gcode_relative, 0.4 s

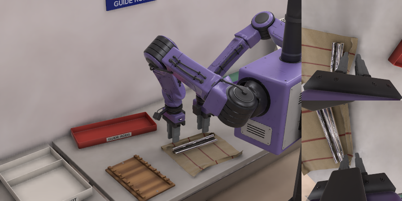R 431 -56 842, 1 0 -100, 97 -24 1, 22. L 470 83 842, 0 0 -100, 97 -24 0, 24. Base. Camera -582 1209 1815, 64 -61 -46, -70 -72 -2

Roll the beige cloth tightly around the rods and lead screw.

T1 G91 G1 X-1.9 Y2.2 Z-16.4
T2 G91 G1 X0.1 Y-0.3 Z-17.1
